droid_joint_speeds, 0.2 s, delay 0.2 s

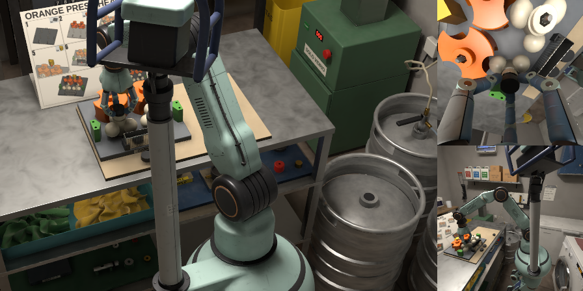R joints -18 25 92 -3 57 -158, 491 156 121, 0 0 -100, -100 5 0, 30, tips 0 -24 146, 20 11 147, -19 12 146. Torso joints 279. Base. Camera -1017 544 1444, 66 -31 -69, -39 -92 4

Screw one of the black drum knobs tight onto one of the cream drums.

[0.00, -0.01, 0.02, 0.00, -0.01, 2.10, 0.89, 0.000, 0.011, -0.004, -0.016, -0.005, -0.005, 0.014, -0.010, -0.004, 0.000, 0.000, 0.000, 0.00]
